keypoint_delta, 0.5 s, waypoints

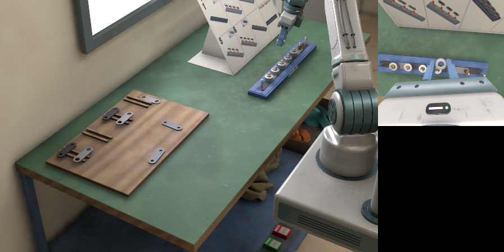R 306 962 1871, -22 97 9, 39 0 92, 28. Base. Camera 1058, -1 58 82, 100 2 0

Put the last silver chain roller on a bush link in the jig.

R573514551503500519505500495 B500500500
